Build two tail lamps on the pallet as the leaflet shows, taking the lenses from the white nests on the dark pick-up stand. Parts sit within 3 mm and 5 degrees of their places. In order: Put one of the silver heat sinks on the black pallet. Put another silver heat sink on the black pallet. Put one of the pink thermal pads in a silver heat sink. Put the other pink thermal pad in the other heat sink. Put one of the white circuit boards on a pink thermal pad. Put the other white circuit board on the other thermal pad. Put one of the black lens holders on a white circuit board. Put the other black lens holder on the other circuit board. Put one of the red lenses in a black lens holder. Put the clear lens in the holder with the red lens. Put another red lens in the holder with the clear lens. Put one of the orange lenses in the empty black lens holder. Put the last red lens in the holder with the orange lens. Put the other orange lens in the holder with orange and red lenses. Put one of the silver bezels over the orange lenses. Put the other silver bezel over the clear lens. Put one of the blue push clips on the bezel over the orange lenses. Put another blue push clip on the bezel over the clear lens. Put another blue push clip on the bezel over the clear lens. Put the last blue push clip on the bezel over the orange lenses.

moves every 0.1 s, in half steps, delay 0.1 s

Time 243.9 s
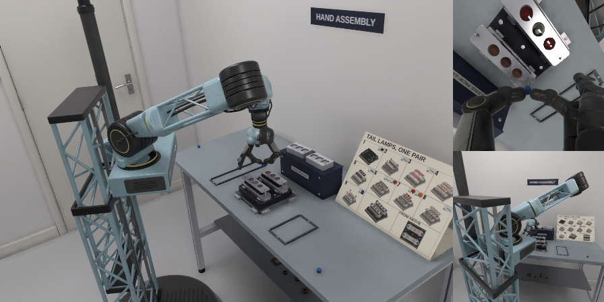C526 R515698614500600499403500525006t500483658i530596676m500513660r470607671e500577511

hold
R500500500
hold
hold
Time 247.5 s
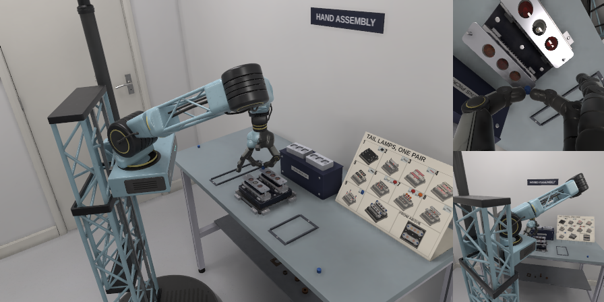C526 R515702614500600500403500525006t500483658i530599674m500512660r470608670e501578512

Ri500496502r500499500
hold
Rt500504498i500498501m500496498r500499501
R500502500t500501499i500501500m500498499r500501500
R500504500t500499500i500502499m500501500r500501500
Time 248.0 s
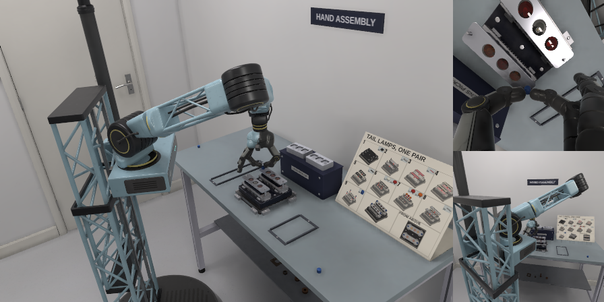C526 R515702614500600500403500525006t500483659i530596676m500512660r470609670e501578512

hold
Rt500498500m500501500
Rt500497500i500508496m500504500r500505497
Rt500495500i500516491m500507500r500508494
Rt500497500i500516490r500511491
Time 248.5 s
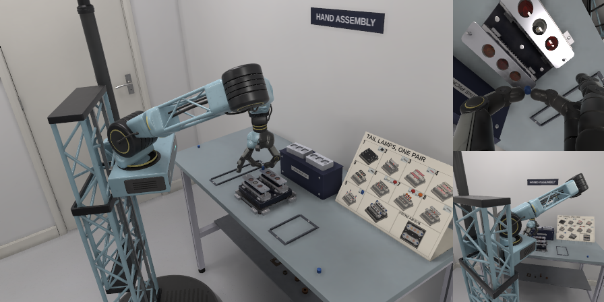C526 R515702614500600500403500525011t500481658i530602673m500515660r470611668e501579512

Ri500516489
Ri500513491r500509493
Ri500509493r500508493
Ri500504496r500508493
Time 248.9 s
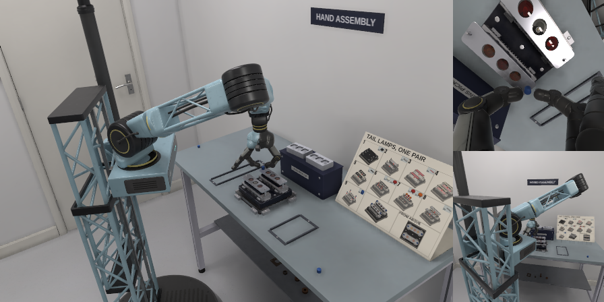C526 R515702614500600500403500525018t500478658i530620661m500520660r470616664e501579512

R500496500r500505496
R500488500i500504496r500505496
R498478502i500503497r500505496e494492496
R496470506i500503497e492488498
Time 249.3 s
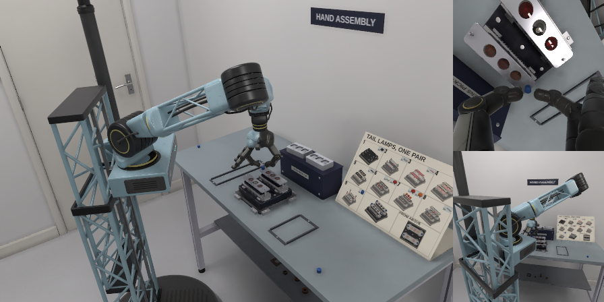C526 R515701614500600500403500525018t500478658i530620661m500520660r470623659e501578512

R487472519i500503497e497484512
R476478537500502500500i500503497e507484526
R461490558500504500500i500506494e521492551
R450504573500506500500e532498570
